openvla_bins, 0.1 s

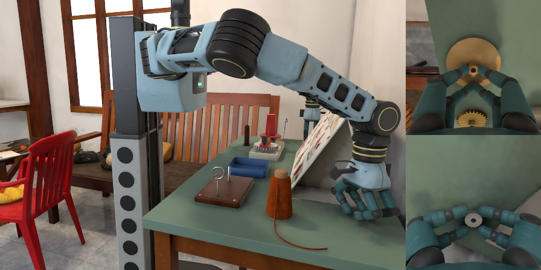R 332 179 619, -1 98 21, -24 -21 95, 14, tips 19 -15 109, 19 15 109, -19 15 109, -19 -15 109. L 455 15 1244, 0 98 21, -35 20 -91, 11, tips 19 14 130, 19 -14 130, -19 -5 130, -19 5 130. Base. Camera 304, 0 -98 -21

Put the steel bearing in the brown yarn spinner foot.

128 128 128 128 128 128 34 128 128 128 128 128 128 128 128 128 128 128 128 128 128 128 128 128 128 0 128 128 128 128 128 128 128 128 128 128 128 128 128 128 128
